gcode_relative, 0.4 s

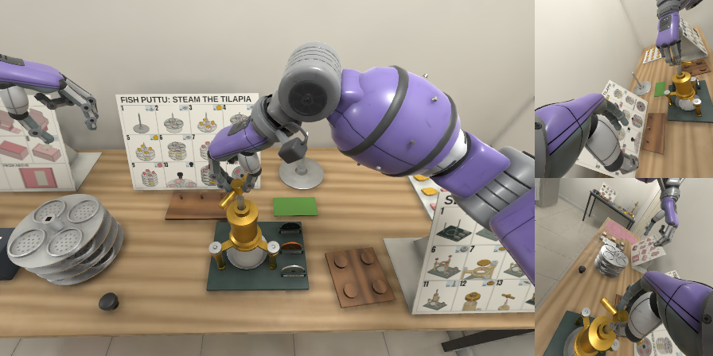R 375 53 296, 0 -1 -100, 26 96 -1, 16, tips 16 31 124, 24 62 125, 7 62 125, -10 43 55. L 449 355 364, 0 0 -100, -64 77 0, 52, tips 15 -13 125, 24 -80 125, 6 -80 125, -10 -40 66. Base. Head 0 48. Camera 96 0 623, 67 0 -74, 0 -100 0

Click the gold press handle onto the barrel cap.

T1 G91 G1 X0.5 Y-1.0 Z-5.5 A0.0 B0.0 C0.0 S1.3
T2 G91 G1 X0.0 Y0.0 Z0.0 A0.0 B0.0 C0.0 S51.8
